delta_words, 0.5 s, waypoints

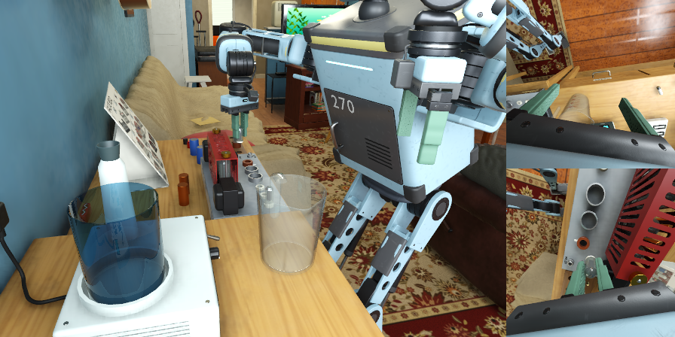R -38 333 1026, 0 100 1, -75 0 -66, 19. L 240 166 485, 0 100 0, -15 0 -99, 110. Base. Camera 496, 0 40 92, 100 -1 0

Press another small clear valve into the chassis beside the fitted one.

R right 62 up 16 near 185 tipaway 0 close 6 L up 2 tipaway 0
